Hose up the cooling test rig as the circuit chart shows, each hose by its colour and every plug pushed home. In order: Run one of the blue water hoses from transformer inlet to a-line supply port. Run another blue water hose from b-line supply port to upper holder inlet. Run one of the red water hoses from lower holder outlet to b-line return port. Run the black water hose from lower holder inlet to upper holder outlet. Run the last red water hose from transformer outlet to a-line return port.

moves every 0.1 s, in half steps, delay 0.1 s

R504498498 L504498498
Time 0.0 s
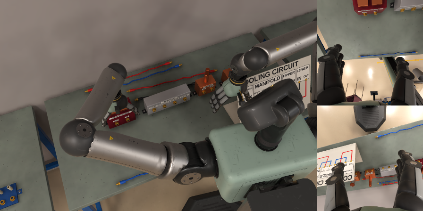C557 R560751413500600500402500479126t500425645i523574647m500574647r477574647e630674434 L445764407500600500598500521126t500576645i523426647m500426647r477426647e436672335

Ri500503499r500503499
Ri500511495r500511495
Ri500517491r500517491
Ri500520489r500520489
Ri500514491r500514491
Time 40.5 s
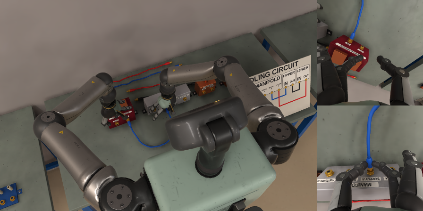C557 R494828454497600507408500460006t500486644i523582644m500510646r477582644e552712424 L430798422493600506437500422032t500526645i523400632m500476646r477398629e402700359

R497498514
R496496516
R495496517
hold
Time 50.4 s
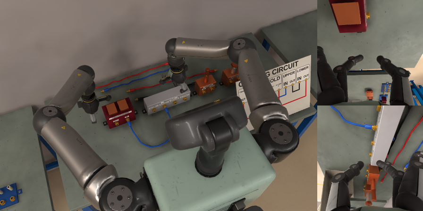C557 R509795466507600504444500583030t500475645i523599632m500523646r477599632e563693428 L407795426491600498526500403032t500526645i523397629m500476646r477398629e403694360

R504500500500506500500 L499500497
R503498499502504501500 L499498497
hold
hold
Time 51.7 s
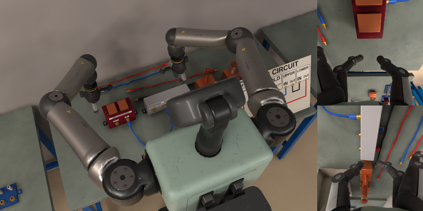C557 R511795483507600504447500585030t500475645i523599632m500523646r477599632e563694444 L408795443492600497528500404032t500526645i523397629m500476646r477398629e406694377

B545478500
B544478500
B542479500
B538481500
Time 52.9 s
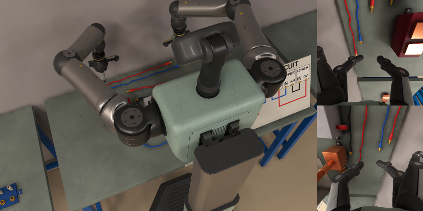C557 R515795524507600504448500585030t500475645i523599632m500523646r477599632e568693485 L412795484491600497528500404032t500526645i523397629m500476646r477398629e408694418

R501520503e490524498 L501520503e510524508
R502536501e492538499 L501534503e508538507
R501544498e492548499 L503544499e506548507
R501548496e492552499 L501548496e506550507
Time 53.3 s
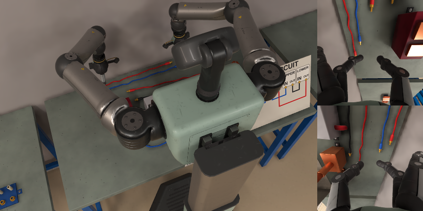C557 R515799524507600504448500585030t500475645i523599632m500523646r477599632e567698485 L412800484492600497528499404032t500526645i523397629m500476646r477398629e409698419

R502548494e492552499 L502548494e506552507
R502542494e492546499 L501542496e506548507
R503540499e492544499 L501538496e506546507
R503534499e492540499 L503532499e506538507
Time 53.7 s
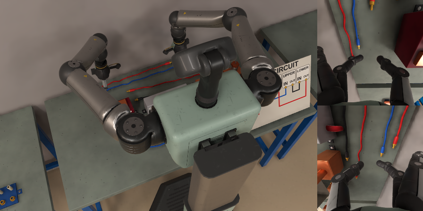C557 R515810524507600504448500585030t500475645i523599632m500523646r477599632e567708485 L412811484492600497528500404032t500526645i523397629m500476646r477398629e409709419

R501536498e492542499 L503536499e508540507
R501536498e494544500 L503538499e506544507
R501530496e496540500 L501530496e505542504
R501516496 L501516496
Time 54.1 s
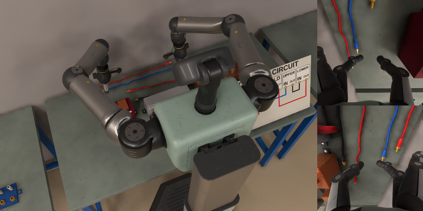C557 R515819524507600504448500585030t500475645i523599632m500523646r477599632e567717485 L412819484492600497528500404032t500526645i523397629m500476646r477398629e409717419

hold
hold
hold
hold
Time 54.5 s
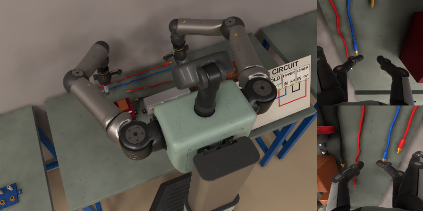C557 R515821524507600504448500585030t500475645i523599632m500523646r477599632e567719485 L412821484491600497528500404032t500526645i523397629m500476646r477398629e409720419

R503500499
hold
hold
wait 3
R500500500500502500500t500496500m500504500 L500498500t500504500m500497501
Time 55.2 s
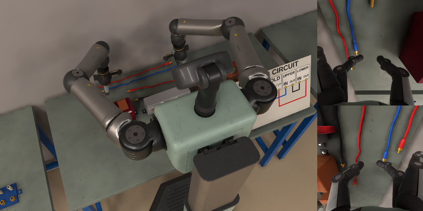C557 R515821524507600504448500585030t500475645i523599632m500523646r477599632e567720485 L412821484491600497528500404032t500526645i523397629m500476646r477398629e409720419

R499502504500504500500t500493500m500507500 L500500504500498500500t500507500m500493501
R498504510500508500500t500489500m500510500 L499504508500496500500t500510500m500490500
R496506516500512500500t500488500m500511500 L497508512500494500500t500512500m500489500
R494510515500512500500t500487500m500512500 L496510516502492501500t500512500m500488500
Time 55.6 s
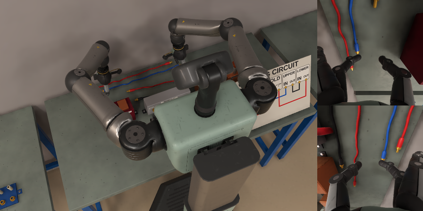C557 R514822526508600504452501588044t500469645i523599632m500530646r477599632e566721485 L411822486492600497530499405046t500532645i523397629m500469647r477398629e410721420

R494512515502512501500t500487500m500512500 L498510516502494501500t500513500m500488500
R494512515502510501500t500490500m500510500 L499510513500494500500
R496514516500510500500 L500512511500494500500
R496514511500508500500 L499514508
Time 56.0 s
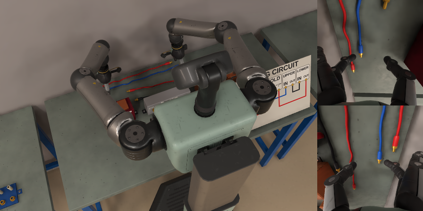C557 R512825530508600503459500591069t500456645i523599632m500543646r477599632e560724484 L411825490492600497535500406070t500544645i523397629m500457647r477398629e414724423

R498514506502506501500 L500514504502498501500
R498516499 L502514501
R500514500500502500500 L502514501500498500500
R503516499 L503516499
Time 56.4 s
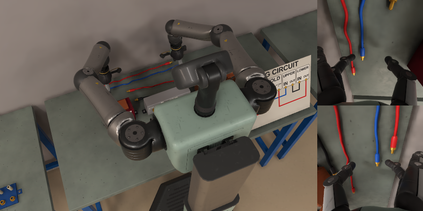C557 R511829532508600503463500593073t500454645i523599632m500545646r477599632e556727483 L410829491492600497536500407073t500546645i523397629m500456647r477398629e416726425

R503520497 L503518497
R503520497 L501518496
R501514496 L501514496
R502512494 L501510496
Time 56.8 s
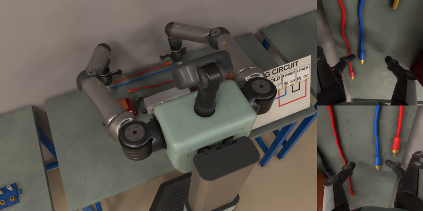C557 R512833532508600503464501593073t500454645i523599632m500545646r477599632e554731482 L410833491492600497537500407073t500546645i523397629m500456647r477398629e418729426

R503508497 L501506496
hold
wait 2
R503498497 L501500496
R503502497 L501502496
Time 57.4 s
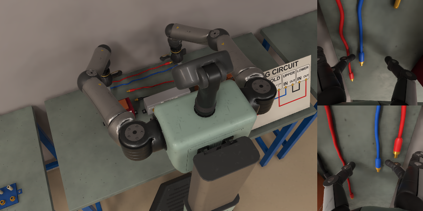C557 R512835532508600503463500593073t500454645i523599632m500545646r477599632e554732482 L410834491492600497537500407073t500546645i523397629m500456647r477398629e418731426

R504504495 L503504497
R504504495 L503502497
R504502495 L501502496
R504502495 L501502496
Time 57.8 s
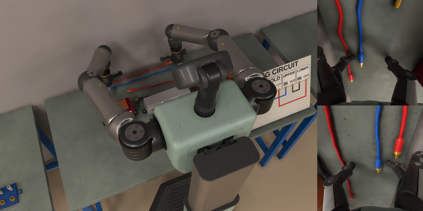C557 R512836532508600503463500593073t500454645i523599632m500545646r477599632e554733482 L410835491492600497537500407073t500546645i523397629m500456647r477398629e418731426

R501502496 L501502496
R503502499 L501502496
R501504498 L501504496
R501498496 L501498496
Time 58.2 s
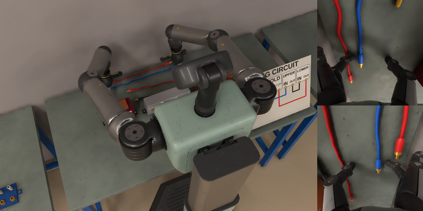C557 R512836532508600503463500593073t500454645i523599632m500544646r477599632e553733481 L410836491492600497537500407073t500546645i523397629m500456647r477398629e419732426

Rm500501501
hold
hold
hold
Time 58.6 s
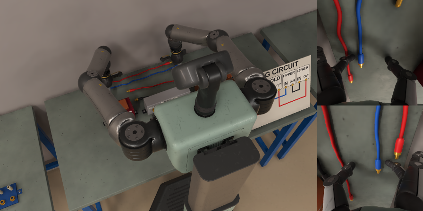C557 R512836532508600503463500593073t500454645i523599632m500545647r477599632e553733481 L410836491492600497537500407073t500546645i523397629m500455647r477398629e418732426

hold
Rt500501500m500499500 Lt500499500m500501500
Rt500504500m500496500 Lt500496500m500504500
Rt500508500m500492500 Lt500492500m500508500
Rt500511500m500489500 Lt500490500m500511500
Rt500512500m500488500 Lt500489500m500512500
Rt500512500m500488500 Lt500489500m500512500
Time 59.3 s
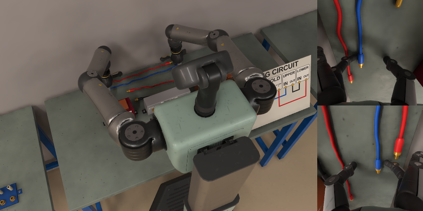C557 R512836532508600503463500593063t500460645i523599632m500540647r477599632e553733481 L410836491492600497537500407062t500541645i523397629m500461647r477398629e419732426

Rt500512500m500488500 Lt500488500m500512500
Rt500512500m500488500 Lt500488500m500512500
Rt500512500m500488500 Lt500487500m500512500
Rt500507498m500490497 Lt500492498i500502502m500511497r500501501
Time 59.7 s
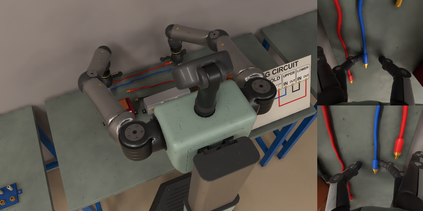C557 R512836532508600503463500593037t500472645i523599632m500527647r477599632e553733481 L410836491492600497537500407037t500529645i523397629m500474647r477398629e418732426

Rt500516495i500499500m500477492r500499500 Lt500483494i500506505m500524491r500505504
R503498497t500523490i500496503m500468484r500496503 Lt500478491m500531485r500506505
Rt500519493i500494505m500475489r500494505 Lt500483493i500506505m500522490r500506505
Rt500512496i500493505m500487495r500493505 Lt500490497i500506505m500510497r500506505
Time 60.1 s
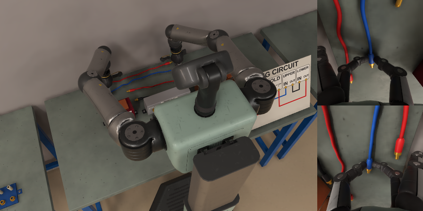C557 R512836532508600503463500593007t500485642i523596635m500509642r477596635e553733481 L410836491492600497537500407007t500516643i523401632m500492642r477401632e419732426

Rt500504499i500495504m500496500r500495504 Lt500497500i500506505m500501501r500506505
Rt500501500m500500501 Lt500500501i500507505m500498502r500507505
Rt500499501i500499500m500501502r500499500 Lt500501501i500506504m500497502r500507504
Ri500501499m500501501r500501499 L501500498i500501501r500503502
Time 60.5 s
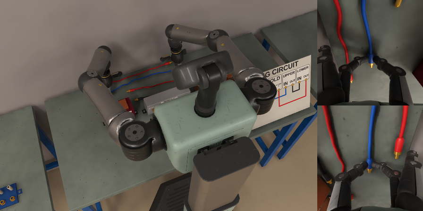C557 R512836532508600503463500593007t500486643i523589640m500510643r477589640e553733481 L410836491492600497537500407008t500516643i523407637m500490644r477408637e419732426

Li500498499m500499500r500498499
R503502497502502501500t500501499i500504498m500499499r500504498 L501500498500498500500i500497498m500502499r500496497
Rt500500499m500500499 L501498496500496500500m500501499r500497498
R501502496500504500500 L501498496500494500500t500501499
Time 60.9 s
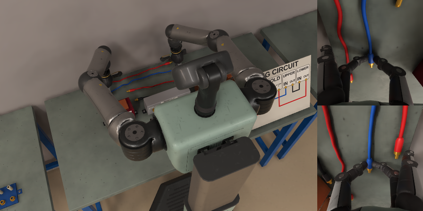C557 R512836532508600503464500593009t500485643i523586642m500511644r477586642e554733482 L410836491492600497537500407011t500516644i523408638m500488644r477409638e419732426

R501500496t500499500m500501500 L501500496500492500500m500500499
R501498496500504500500t500497500m500503500 L501500496500492500500t500503500m500498500
R501498496500506500500t500495500m500505500 L501500496500494500500t500507501i500495497m500493501r500498498
Rt500494500 L501498496500494500500t500508501i500492494m500489502r500494496
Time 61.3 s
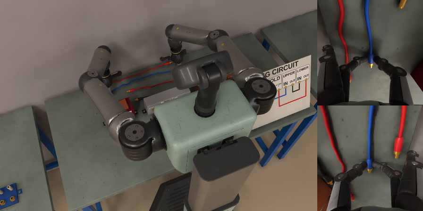C557 R512836532508600503466500594010t500484643i523589640m500512643r477589640e553733481 L410836491492600496542500409012t500517643i523409639m500488644r477407637e419732426

R502498494500502500500t500496501i500503498m500504501r500503498 L502498494500494500500t500506501m500491502r500492494
R502498494500502500500t500496501i500508494m500505502r500508494 L502496494t500503501i500493494r500493494
Rt500497502i500509493m500505503r500509493 L502496494499498502500i500495495m500498501r500496496
Rt500497501m500505502 Lr500498498
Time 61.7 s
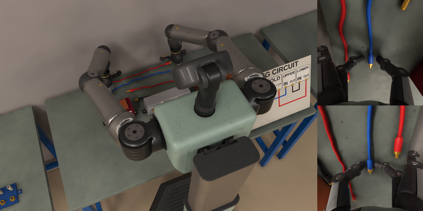C557 R511836532508600503469500595021t500479643i523592638m500518644r477592638e553734481 L410836491493600496545500411028t500524644i523402633m500478646r477400631e419733426

Ri500507494r500507494 Lr500498498
Rt500498501 Li500494494r500498498
Li500493494r500497498
Ri500502498r500502498 Lr500497498
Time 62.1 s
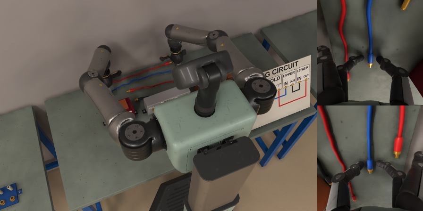C557 R511836532508600502469500595028t500477644i523600631m500522646r477600631e553734481 L410836491492600495546500411030t500524645i523402634m500477646r477402633e419733427

L503498497i500496496r500496496
R504498495 Li500499499r500497497
Rt500499500 L503498497r500497497
hold
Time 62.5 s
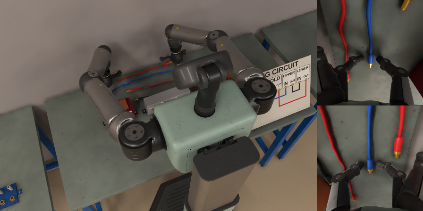C557 R511836532508600502469500595029t500476645i523602629m500522646r477602629e553734481 L410836491492600495546500411030t500524645i523397629m500477646r477401632e419733427

hold
Rt500501500 Lt500499500r500497497
Rt500505500m500496500 Lt500495500m500504500
hold
Rt500505500 Lt500495500m500504500
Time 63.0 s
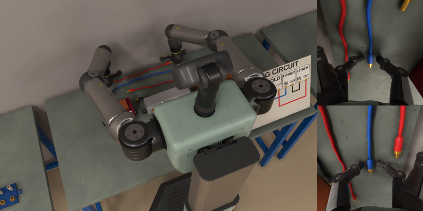C557 R512836532508600502469500595026t500477645i523602629m500521646r477602629e553734481 L410836491492600495546500411026t500523645i523397629m500479646r477401632e419733427

Rt500505500m500496500 Lt500495500m500504500
Rt500505500m500496500 Lt500495500m500504500
Rt500505500 Lt500495500m500504500
Rt500505500m500496500 Lt500495500m500504500
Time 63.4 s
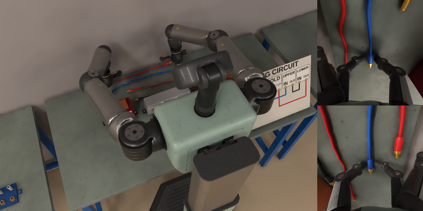C557 R512836532508600502469500595016t500482645i523602629m500516646r477602629e553734481 L410836491492600495546500411016t500517645i523397629m500484646r477401633e419733427

Rt500505500m500496500 Lt500495500m500504500
Rt500505500m500496500 Lt500499500m500502500
Rt500506498i500499501m500491497r500499501 Lt500494497i500502502m500511496r500497497
Rt500514494i500495504m500479490r500495504 Lt500486493i500505504m500523489r500500499
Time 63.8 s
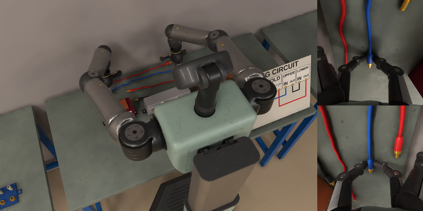C557 R512836532508600502469500595011t500486645i523602629m500515647r477602629e553734481 L410836491492600496546500411012t500514645i523397629m500485647r477401633e419733427

Rt500521488i500494505m500468481r500494505 Lt500478488i500506505m500533480r500503502
Rt500521488i500494505r500494505 Li500506505m500531482r500505504
Rt500522488i500494505m500468481r500494505 Lt500478489i500506505m500531482r500504503
Rt500521489i500494505m500468482r500494505 Li500506505r500503502
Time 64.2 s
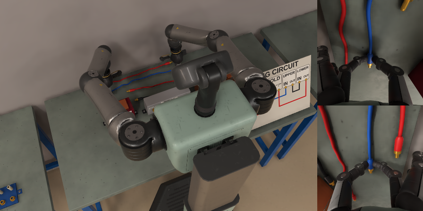C557 R512836532508600502469500595007t500488644i523597634m500513646r477597634e553734481 L410836491492600495546500411007t500513644i523403634m500488646r477408638e419733427

Ri500493505r500493505 Lt500479490i500507505
Ri500493504r500493504 Lr500501500
Ri500493504r500493504
Ri500493504r500493504 Li500503502
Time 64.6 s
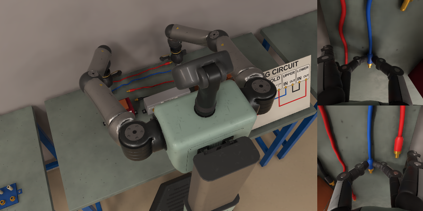C557 R512836532508600503469500595007t500488644i523588640m500513646r477588640e553734481 L410836491492600495546500411007t500512644i523411640m500488646r477414642e419733427

Ri500493504r500493504 L501496496
R503494497 L502494494
R503488497i500495502r500495502 L503488497502502501500
R501482496t500519491m500470484 L503482497
